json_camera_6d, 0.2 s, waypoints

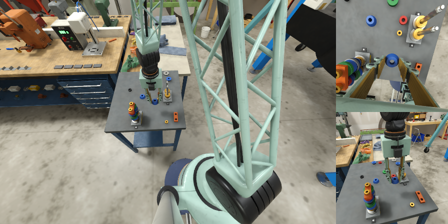R -94 -86 802, -1 51 86, 100 -4 3, 48. Camera 793, 0 -51 -86
{"arm": {"position": [-0.094, -0.086, 0.802], "rotation": [-0.051, -0.862, 0.504, 0.999, -0.039, 0.033], "gripper": 0.048}}

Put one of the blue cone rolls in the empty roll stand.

{"arm": {"position": [-0.045, -0.169, 0.790], "rotation": [-0.052, -0.857, 0.513, 0.999, -0.044, 0.026], "gripper": 0.046}}
